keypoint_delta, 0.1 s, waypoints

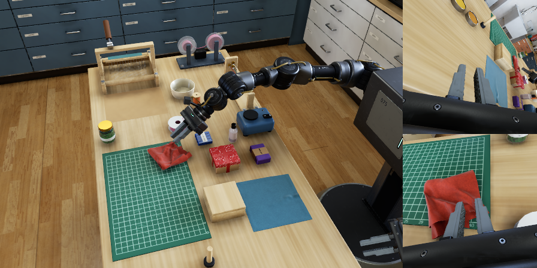R -97 947 999, -72 58 -37, -47 -3 88, 18. L 440 887 507, -90 43 3, -25 -59 77, 16. Camera 1816, 0 68 73, 100 0 0

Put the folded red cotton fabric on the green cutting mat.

R526479483530522496526527494 L500500500500501500500501500
